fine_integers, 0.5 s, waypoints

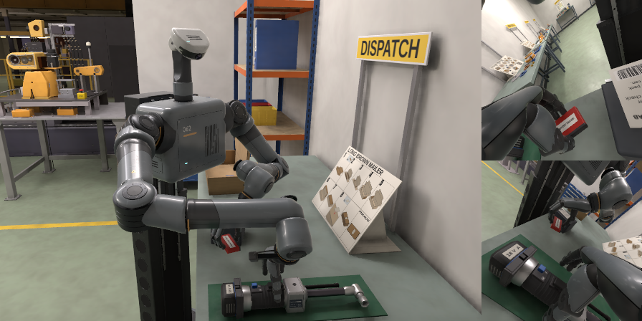R 517 -154 935, -1 1 -100, -69 73 1, 88, tips 16 -5 124, 28 99 125, 6 99 125, -17 99 121. L 280 -53 928, -1 -1 -100, 50 86 -1, 40, tips 17 -15 124, 26 -72 125, 6 -72 125, -15 -72 121. Base. Camera 898 -812 1522, -57 76 -31, 80 60 1
51652,-15375,93482,11570,-29164,-128,8806,1641,-543,12369,2834,9880,12485,560,9946,12480,-1726,9901,12125,28023,-5321,92760,-8157,-30301,104,3998,1652,-1550,12372,2578,-7178,12485,560,-7217,12485,-1479,-7158,12094,0,0,0

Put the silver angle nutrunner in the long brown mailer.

51608,-15316,87938,11585,-29199,-81,8757,1653,-538,12372,2815,9878,12487,560,9964,12480,-1719,9920,12122,28001,-5305,92811,-8163,-30307,113,2547,1718,-3277,12080,2483,-6127,12272,560,-6668,12350,-1485,-6933,12098,-25,0,1
